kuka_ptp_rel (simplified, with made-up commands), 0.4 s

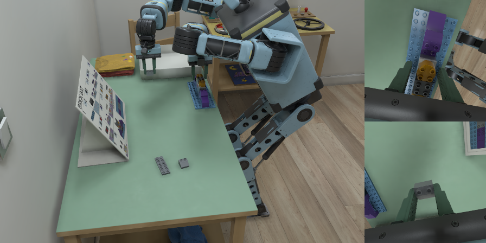R joints 137 11 -104 82 107 -81 -24, 541 -18 154, 0 0 -100, 100 3 0, 31. L joints 135 -1 -103 117 -84 72 27, 301 -60 85, 0 1 -100, -100 -2 0, 48. Torso joints 345. Base. Camera 559 1457 893, -9 -81 -57, -99 12 -1

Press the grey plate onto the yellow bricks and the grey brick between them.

R: PTP_REL {A1 0.09, A2 -0.05, A3 0.05, A4 -0.08, A5 0.05, A6 -0.09, A7 -0.02}
R: GRIP(0.1)
L: PTP_REL {A1 4.40, A2 2.45, A3 4.61, A4 0.86, A5 6.07, A6 2.67, A7 -1.56}
